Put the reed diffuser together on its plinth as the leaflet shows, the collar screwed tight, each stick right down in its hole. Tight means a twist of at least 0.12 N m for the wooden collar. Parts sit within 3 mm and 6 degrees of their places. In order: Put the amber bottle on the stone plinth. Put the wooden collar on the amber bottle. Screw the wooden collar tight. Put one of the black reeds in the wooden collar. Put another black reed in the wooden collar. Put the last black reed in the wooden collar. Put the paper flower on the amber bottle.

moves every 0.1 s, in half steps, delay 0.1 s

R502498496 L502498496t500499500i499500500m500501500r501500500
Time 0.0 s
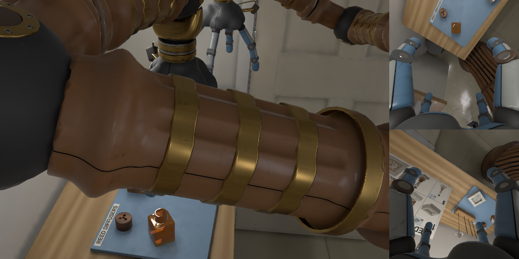C532 R521618550500600500468500405196t500390679i609500679m500609679r391500679e617589551 L496603409500600500532500595195t500610679i610500679m500390679r390500679e474523308

L501500499t500497501i496500501m500504501r504500501
L500502500t500490503i485500504m500515504r515500504
L499506501500498500500t500496500i496500500m500504500r504500500
L498508504500496500500t500493502i488500503m500512503r512500503
L497512508501494501500t500503498i504500498m500496498r496500498
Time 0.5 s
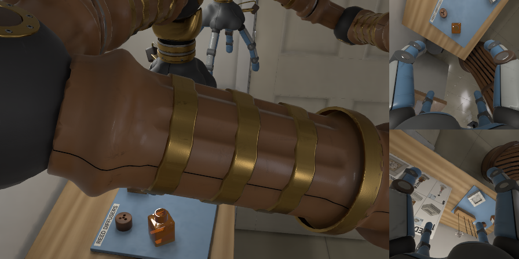C532 R521618550500600500468500405196t500390679i609500679m500609679r391500679e617589551 L495603410500600500532500595183t500602681i600500681m500400681r400500681e473524308

L497516511501494501500t500500498i501500498m500499498r499500498
L496520514500494500500t500499498
L495524515500492500500t500495500i499500499m500501499r501500499
L492528518500490500500t500495500i497500499m500503499r503500499
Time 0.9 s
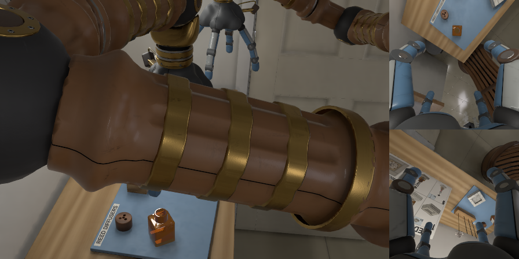C532 R521618550500600500468500405196t500390679i609500679m500609679r391500679e617589551 L494607413500600500527500596183t500602679i600500679m500400679r400500679e472525312

L491532519500488500500t500498500i498500500m500502500r502500500
L492534521501488501500t500490502i486500503m500514503r514500503
L492534524501488501500t500499500i498500500m500502500r502500500
L492534524503488500500t500499499i498500499m500502499r502500499
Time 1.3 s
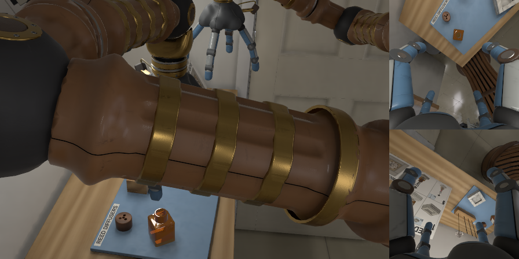C532 R521618550500600500468500405196t500390679i609500679m500609679r391500679e617589551 L492615418500600499519501598171t500595680i595500680m500405680r405500680e470529317

L490536522503486500500t500500499i501500498m500499498r499500498
L492536521501486501500i498500499m500502499r502500499
L492536518501486501500t500496500i496500500m500504500r504500500
L492536518501486501500t500495500i495500500m500505500r505500500
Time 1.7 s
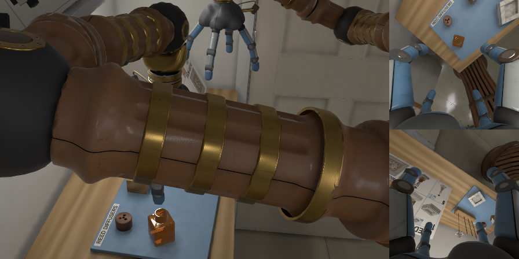C532 R521618550500600500468500405196t500390679i609500679m500609679r391500679e617589551 L490622423501600500510500600166t500593679i592500679m500408679r408500679e469533323

L494536517501488501500t500495500i495500500m500505500r505500500
L494538517500488500500i495500500m500505500r505500500
L491538517500486500500t500498500i495500500m500505500r505500500
L491536517501486501500t500493500i495500500m500505500r505500500
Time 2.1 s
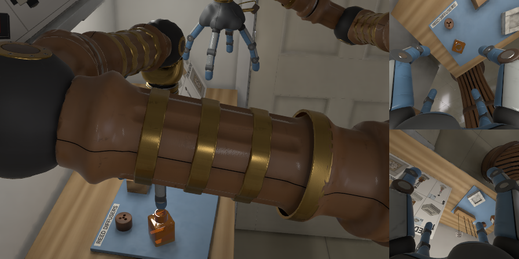C532 R521618550500600500468500405196t500390679i609500679m500609679r391500679e617589551 L488631428500600499498501600154t500588679i586500679m500414679r414500679e468538328

L494536517503488500500t500496500i495500500m500505500r505500500
L495534513503488500500t500493500i495500500m500505500r505500500
L494532511501486501500t500498500i495500500m500505500r505500500
L495532513500486500500t500493500i495500500m500505500r505500500
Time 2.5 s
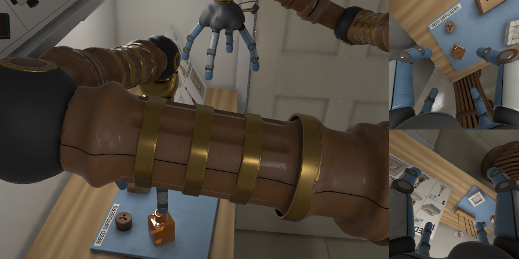C532 R521618550500600500468500405196t500390679i609500679m500609679r391500679e617589551 L486640432500600500488500599142t500582679i580500679m500420679r420500679e467543333

L497534511500488500500t500498500i495500500m500505500r505500500
L495532510501488501500t500498500i495500500m500505500r505500500
L494530508501486501500t500498500i496500500m500504500r504500500
L495530507501486501500t500497500i495500500m500505500r505500500
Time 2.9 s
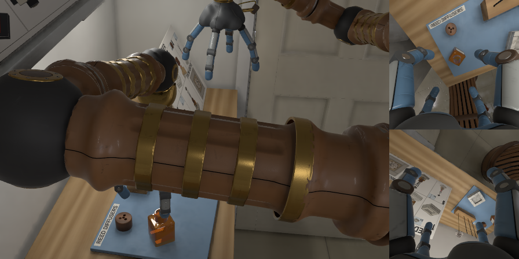C532 R521618550500600500468500405196t500390679i609500679m500609679r391500679e616589551 L484647435500600499477501597132t500577679i574500679m500426679r426500679e467547336

L497532506501486501500t500495500i496500500m500504500r504500500
L498532504500488500500t500495500i495500500m500505500r505500500
L500530503501488499500t500495500i496500500m500504500r504500500
L500528503501488501500t500495500i495500500m500505500r505500500
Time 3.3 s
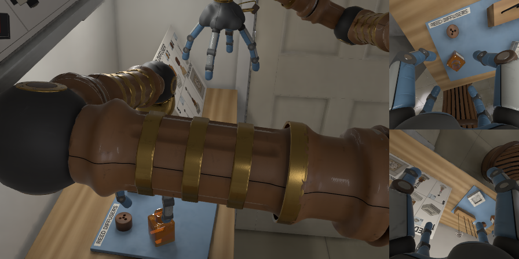C532 R521618550500600500468500405196t500390679i609500679m500609679r391500679e616589551 L483654437500600499467501595122t500572679i569500679m500431679r431500679e466552339

L499524501501490501500t500495500i495500500m500505500r504500500
L499520501500492500500t500495500i495500500m500505500r505500500
L500516500500492500500t500495500i496500500m500504500r505500500
L501514501500494500500t500495500i495500500m500505500r505500500
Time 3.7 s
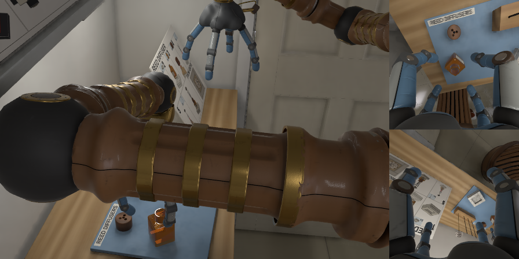C532 R521618550500600500468500405196t500390679i609500679m500609679r391500679e616589551 L483660438500600500460500592110t500566679i564500679m500436679r436500679e466555340

L500512500501496499500t500495500i495500500m500504500r504500500
L499508499t500495500i495500500m500505500r505500500
L499504499501498501500t500498500i498500500m500502500r502500500
L499502499t500491498i487500497m500513497r513500497
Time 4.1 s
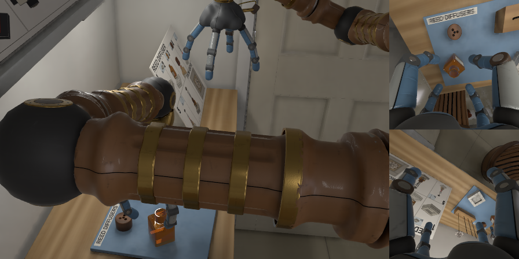C532 R521618550500600500468500405196t500390679i609500679m500609679r391500679e616589551 L483662438500600500457500590098t500559679i558500679m500441679r441500679e466557341

Lt500497500i498500500m500502500r502500500
Lt500493498i490500498m500510498r510500498
Lt500502500i505500501m500496501r496500501
Lt500501501i503500501m500497501r497500501
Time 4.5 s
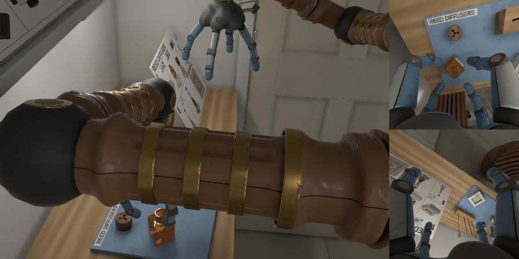C532 R521618550500600500468500405196t500390679i609500679m500609679r391500679e616589551 L483663438500600500456500590085t500553678i551500678m500449678r449500678e466557341

L502502496
L502504496t500501501m500499501r499500501
L503508497t500499500i498500500m500502500r502500500
L504514496t500495498i492500498m500508498r508500498
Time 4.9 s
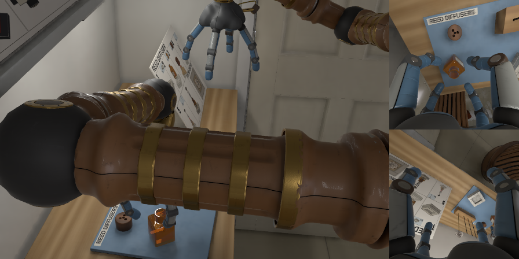C532 R521618550500600500468500405196t500390679i609500679m500609679r391500679e616589551 L483663438500600500456500590089t500555679i554500679m500446679r446500679e466557341

L506520495t500497500i498500500m500503500r503500500
R499498499 L506524495499498499500t500494499i493500499m500508499r508500499
L502526496t500488497i484500495m500516495r516500495
L503526497t500499500i499500500m500501500r501500500
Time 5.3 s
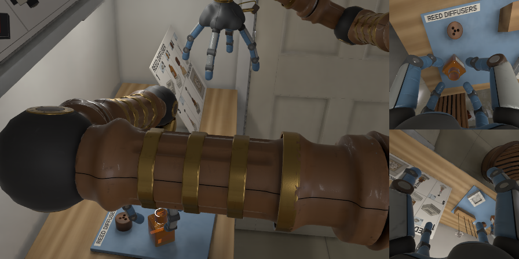C532 R521618550500600500468500405196t500390679i609500679m500609679r391500679e616589551 L484668438500600500456500590079t500550678i549500678m500452678r452500678e466560342

L507528496501500501500t500496499i495500499m500505499r505500499
L507530496t500504502i506500503m500494503r494500503
L504526496i503500502m500497502r497500502
L500518497t500498500i497500500m500503500r503500500
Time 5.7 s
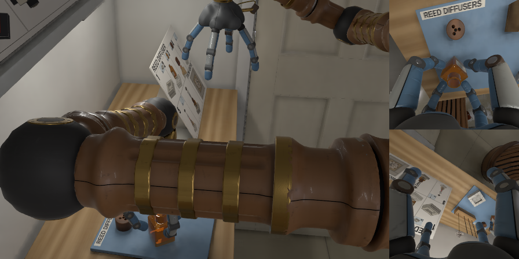C532 R521618550500600500468500405196t500390679i609500679m500609679r391500679e617589551 L485674438500600500455500589067t500545677i542500677m500458677r458500677e467564343

L500510497t500499501i501500501m500498501r498500501
Lt500497499i496500499m500504499r504500499
Lt500501501i503500501m500496501r496500501
hold
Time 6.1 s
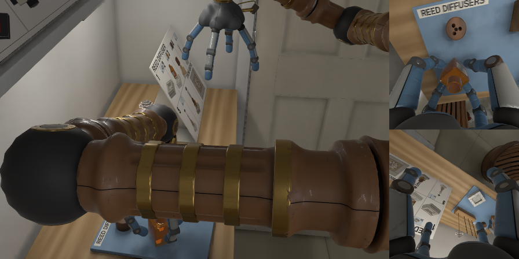C532 R521618550500600500468500405196t500390679i609500679m500609679r391500679e617589551 L485677438500600500455500589068t500545678i543500678m500457678r457500678e467566343

hold
hold
hold
L502498496
hold
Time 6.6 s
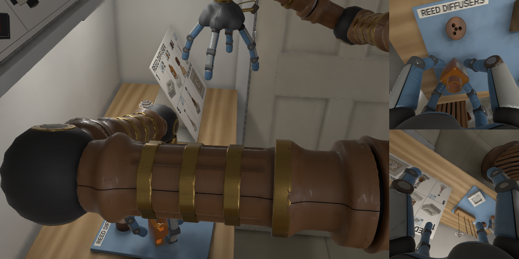C532 R521618550500600500468500405196t500390679i609500679m500609679r391500679e617589551 L485677438500600500455500589072t500546679i545500679m500454679r454500679e467566343

hold
Lt500499500m500501500r501500500
Lt500494500i495500500m500505500r505500500
hold
Lt500494500i495500500m500505500r505500500
Lt500495500i495500500m500505500r505500500
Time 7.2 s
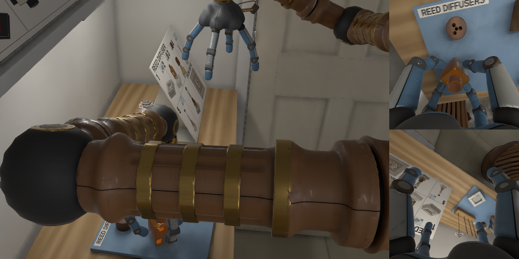C532 R521618550500600500468500405196t500390679i609500679m500609679r391500679e617589551 L485677437500600500455500589066t500542679i543500679m500457679r457500679e467565343

Lt500495500i495500500m500505500r505500500
Lt500495500i495500500m500505500r505500500
Lt500499500i495500500m500505500r505500500
Li495500500m500505500r505500500
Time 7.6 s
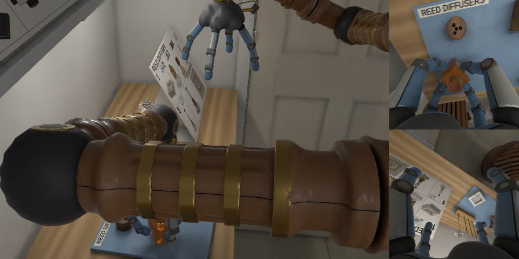C532 R521618550500600500468500405196t500390679i609500679m500609679r391500679e617589551 L485677437500600500455500589052t500535679i536500679m500463679r463500679e467565343

Li495500500m500505500r501500500
Lt500494498i495500498m500505498r506500498
Lt500488495i486500493m500513493r514500493
Lt500484493i479500489m500521489r523500489
Lt500484493i479500489m500522489r523500489
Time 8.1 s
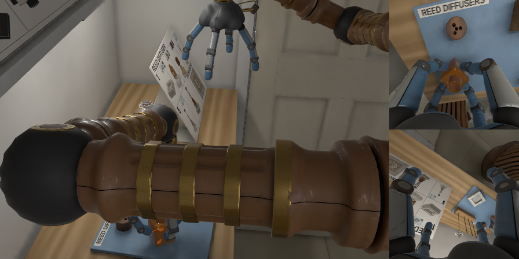C532 R521618550500600500468500405196t500390679i609500679m500609679r391500679e617589551 L485677437500600500455500589047t500534679i533500679m500467679r466500679e467565343

Lm500521490
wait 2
Ri501500500r499500500
Ri507500497r493500497
Ri517500492r483500492
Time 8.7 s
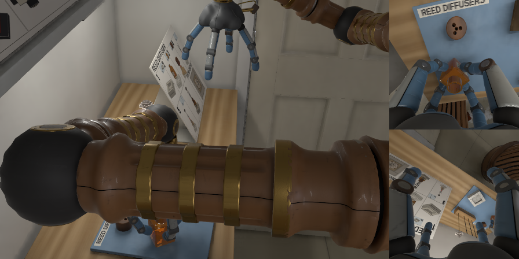C532 R521618550500600500468500405196t500390679i610500679m500609679r390500679e617589551 L485677437500600500455500589046t500533679i532500678m500467678r467500678e467565343

Ri526500486r474500486
Ri525500485r475500485
Ri519500486r481500486
Ri511500491r489500491
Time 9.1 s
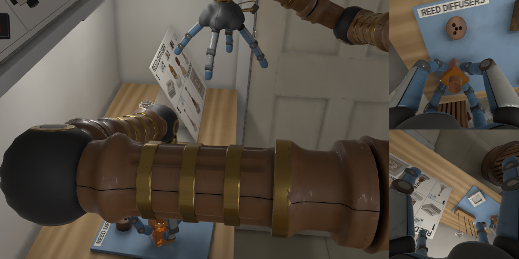C532 R521618550500600500468500405196t500390679i638500664m500609679r362500664e617589551 L485677437500600500455500589046t500533679i532500678m500467678r467500678e467565343

hold
hold
Rt500503500m500497500 L500496497
Rt500504501i499500501m500494502r501500501 L500494497500504500500
Rt500514504i495500504m500479505r505500504 L502490496500508500500
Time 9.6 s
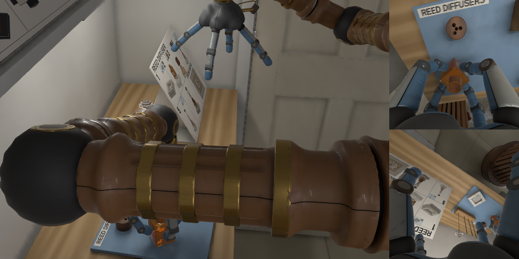C532 R521618550500600500468500405196t500391679i646500657m500608679r354500657e617589551 L485677437500600500455500589046t500533679i532500678m500467678r467500678e467565343

Rt500503499i501500500m500497499r499500500 L503486497500510500500
Rt500505498m500502497 L501482499500512500500
Rt500500498m500503497 L501478501500516500500
Rt500506500m500498499 L503476503500520500500
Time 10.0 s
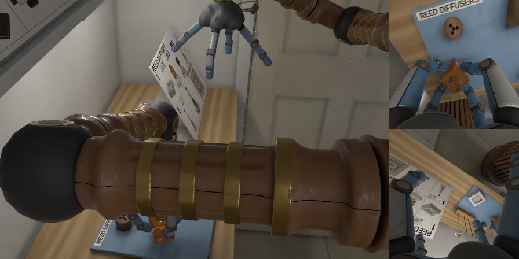C532 R521618550500600500468500405181t500399679i646500658m500600680r354500658e617589551 L485675437500600500462500593046t500533679i532500678m500467678r467500678e467564343

Rm500494500 L505476506500524500500i480499490r522499489
Rt500504500 L507476510500528500500
Rt500504500m500494500 L508474512500530500500
Rt500508500m500490500 L509474513500530500500
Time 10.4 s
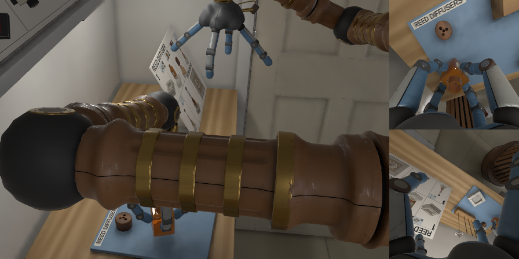C532 R521618550500600500468500405171t500405679i647500657m500595679r353500657e617589551 L485670439500600500480500598046t500533678i532500678m500467678r467500678e467560344

Rt500508500m500494500 L509474516500532500500
Rt500507500m500496500 L509478522501534499500
Rt500506500m500494500 L513482526501534499500
Rt500506500m500490500 L514482528500534500500
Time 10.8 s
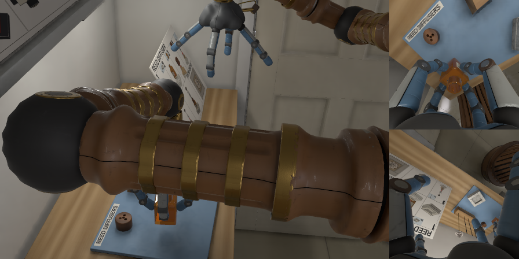C532 R521618550500600500468500405155t500414679i646500657m500588679r354500657e616589551 L487665443500600500501500600046t500533678i532500678m500467678r467500678e467558347

Rt500506500m500489500 L514484528500532500500
Rt500506500m500495500 L517486531501532501500
Rt500506500m500495500 L517486531501534501500
Rt500506500m500495500 L518488535500534500500
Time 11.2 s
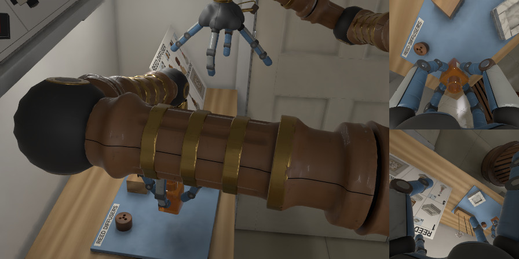C532 R521618551500600500468500405136t500422679i646500657m500577679r354500657e617589551 L490662450500600500530500595046t500533678i532500678m500467678r467500678e468556354

Rt500506500m500493500 L517490536500532500500
Rt500503500 L516492539501532501500
Rt500505500m500493500 L518492541503534500500
Rt500505500m500495500 L518492541501534499500
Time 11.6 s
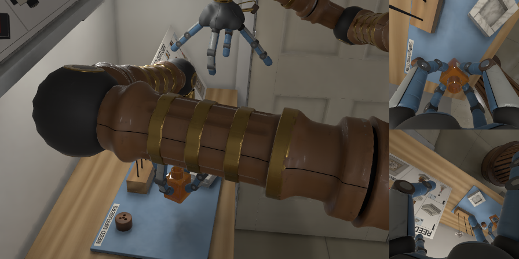C532 R521618550500600500468500405122t500429679i646500657m500571679r354500657e617589551 L494660459500600500553500585046t500533678i532500678m500467678r467500678e471556363

Rt500507500m500493500 L519492539500532500500
L518494541501532501500
Rt500507500m500493500 L518494543501534501500
L521496543501534501500
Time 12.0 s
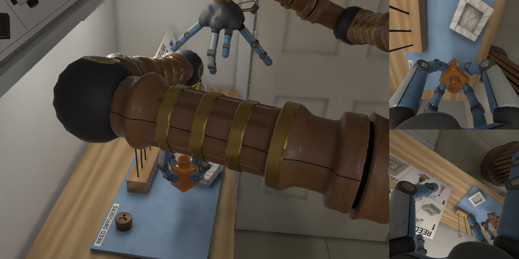C532 R521618550500600500468500405110t500435679i646500657m500565679r354500657e617589551 L497659467500600500571500570046t500533678i532500678m500467678r467500678e474557371

Rt500507500m500493500 L519498542501532501500
Rt500506500m500489500 L518500541500532500500
Rt500508500m500493500 L518500538501534499500
Rm500494500 L517500536503534500500
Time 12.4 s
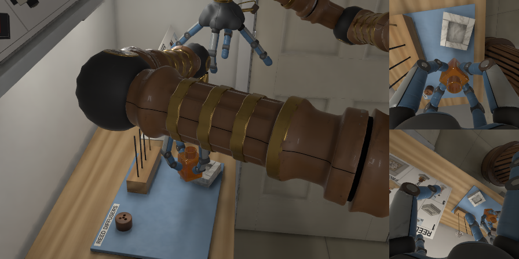C532 R521618550500600500468500405095t500443679i646500657m500557679r354500657e617589551 L501659478500600500587500550046t500533678i532500678m500467678r467500678e478559381

Rt500508500m500494500 L515500535501532501500
L515500535500532500500
Rt500508500m500493500 L514500533500532500500
Rt500506500m500494500 L513502532501534501500
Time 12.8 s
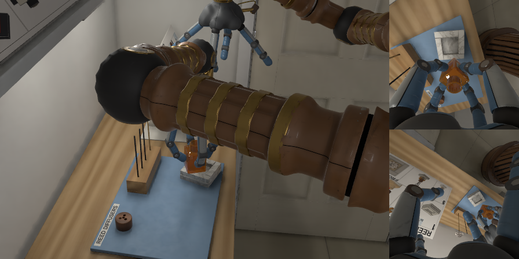C532 R521618550500600500468500405075t500454679i646500657m500548679r354500657e616589551 L505660487500600500597500523046t500533678i532500678m500467678r467500678e483561389

Rt500506500m500493500 L513504529501534501500
Rt500506500m500494500 L513504526501532501500
Rt500506500m500492500 L510504523503532500500
Rt500506500 L510506520503532500500
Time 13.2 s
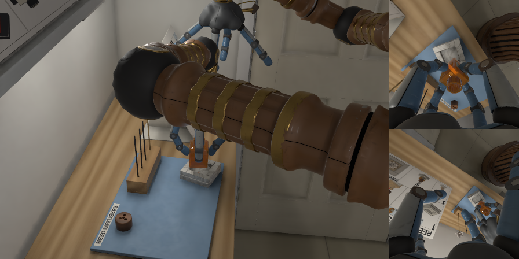C532 R521618550500600500468500405059t500462679i646500657m500540679r354500657e616589551 L507661495500600499600500497046t500533678i532500678m500467678r467500678e487563395

Rt500506500m500493500 L509510516501530501500
Rt500506500m500494500 L505510512500528500500t500484493i480498491r522498490
Rt500506499m500494499 L504510507500526500500
Rt500506499m500494499 L503508503501522501500m500520491
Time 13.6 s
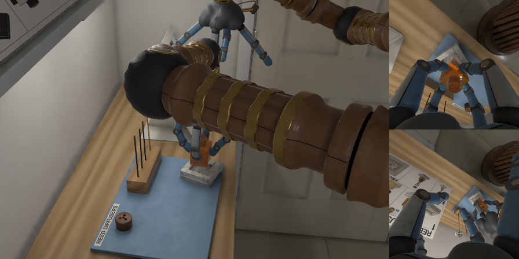C532 R521618550500600500468500405045t500468679i646500657m500533679r354500657e616589551 L508664499500600500597500476046t500533678i532500678m500467678r467500678e491566399

Rt500503498i499500501m500496498r501500501 L503506500501518501500
Rt500510495i495500504m500485493r505500504 L503504500500514500500
Rt500499500i499500500m500499500r501500500 L503502497500510500500
Rt500506498i497500502m500491496r503500502 L503500497500506500500
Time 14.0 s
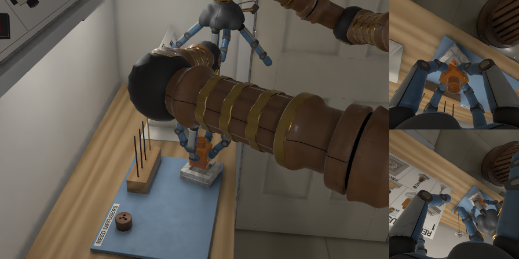C532 R521618550500600500468500405027t500477677i645500658m500523676r355500658e616589551 L509666500500600500592500460046t500532678i532499678m500466679r467499678e492567400

Rt500512494i494500505m500482490r506500505 L501500499500504500500
Rt500518490m500475485
Rt500494504i504500497m500508505r496500497
Rt500486508m500519511
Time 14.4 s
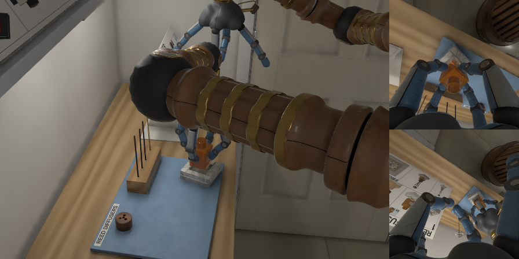C532 R521618550500600500468500405003t500487672i640500662m500509669r360500662e616589551 L509667500500600500590500456046t500532678i532499678m500466679r467499678e492567401

Rt500487507m500518510
hold
Rt500499500i501500499r499500499
R503496494t500501499
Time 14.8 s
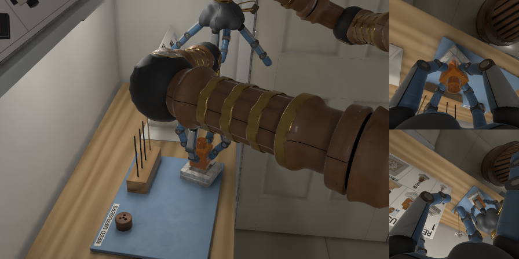C532 R521618550500600500468500405029t500476679i645500658m500524678r355500658e616589551 L509667500500600500590500457046t500532678i532499678m500466679r467499678e492567401

Rt500499500
R503496494t500499500
hold
hold
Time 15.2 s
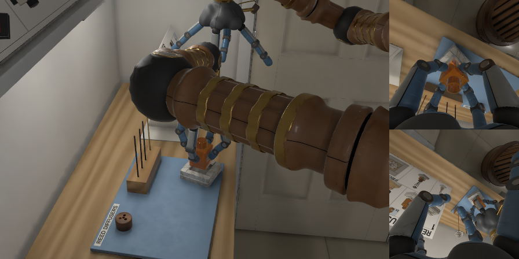C532 R521618550500600500468500405030t500475679i646500658m500524678r354500658e617589551 L509667500500600500590500457046t500532678i532499678m500466679r467499678e492567401

L502498496
hold
L500500497
L500502497
L503504497
L503506497
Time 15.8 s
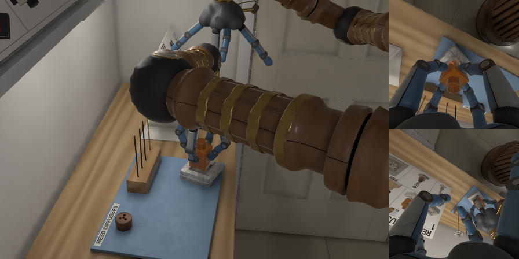C532 R521618550500600500468500405030t500475679i646500658m500524678r354500658e617589551 L509668500500600500590500457046t500532678i532499678m500466679r467499678e492568401

L502506496
L502508496
L502508496
L501508499
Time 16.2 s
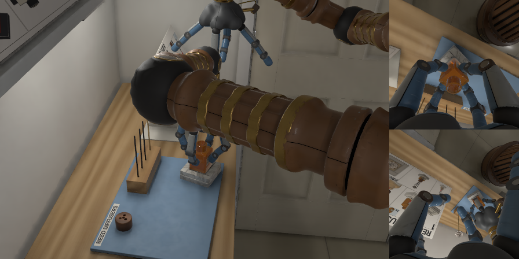C532 R521618550500600500468500405030t500475678i646500658m500524678r354500658e617589551 L509670500500600500590500457046t500532678i532499678m500466679r467499678e492569401

L501510499
L500510497
L499508496
L499506496
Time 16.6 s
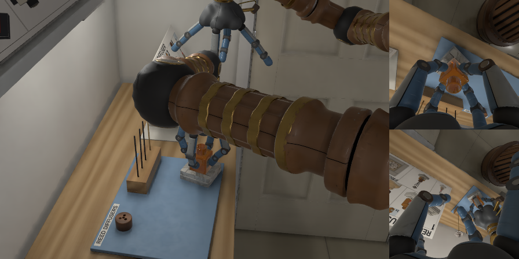C532 R521618550500600500468500405030t500475679i646500658m500524678r354500658e617589551 L509672500500600500590500457046t500532678i532499678m500466679r467498678e493571401

L502504496
L502502496
hold
hold
L502502496t500486493i480498491m500522490
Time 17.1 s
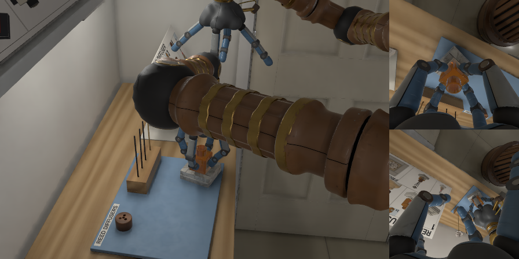C532 R521618550500600500468500405030t500475678i646500658m500524678r354500658e617589551 L509673500500600500590500457046t500532678i533499678m500466679r467498678e493571401

L502504496
L502506496
L503508494
L502510496
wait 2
L500508494
L500506494
L502502496
